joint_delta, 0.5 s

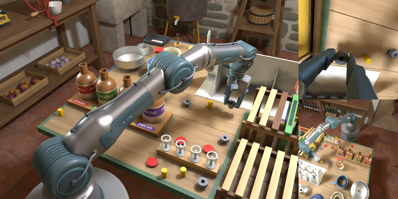R joints 47 65 41 6 75 -20, 560 -535 71, 5 9 -99, 48 87 11, 35. Torso joints 89. Base. Camera -410 -293 829, 79 9 -61, 8 -100 -4

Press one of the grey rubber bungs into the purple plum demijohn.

R494458545500496505490 B500500500
